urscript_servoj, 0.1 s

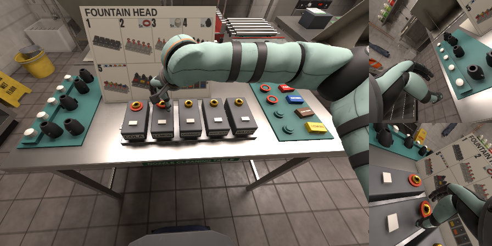R joints 108 42 -76 102 89 -75 76, 550 46 80, 0 0 -100, 81 59 0, 59, tips 12 4 105, 17 75 105, 4 75 106. L joints 104 125 -84 118 106 -68 56, 462 483 142, 0 0 -100, -96 -26 0, 42, tips 12 -12 104, 18 -67 105, 4 -67 105. Torso joints 130. Base. Head -3 37. Camera 226 -3 404, 59 -5 -81, -6 -100 2
servoj([1.8809, 0.7355, -1.3242, 1.7799, 1.5456, -1.3143, 1.3194]) # right
rq_move(69) # right
set_thumb([0.012, 0.004, 0.105]) # right
set_index([0.017, 0.075, 0.105]) # right
set_middle([0.004, 0.075, 0.106]) # right
servoj([1.8123, 2.1843, -1.4647, 2.0659, 1.8414, -1.1839, 0.9774]) # left
rq_move(121) # left
set_thumb([0.012, -0.012, 0.104]) # left
set_index([0.018, -0.067, 0.105]) # left
set_middle([0.004, -0.067, 0.105]) # left
set_torso([0.130])
set_base([0.000, 0.000, 0.0000])
set_head([-0.0586, 0.6482])

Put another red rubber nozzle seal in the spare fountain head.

servoj([1.8886, 0.7413, -1.3209, 1.7836, 1.5587, -1.3202, 1.3196]) # right
set_thumb([0.013, 0.003, 0.105]) # right
set_base([0.000, 0.000, 0.0001])
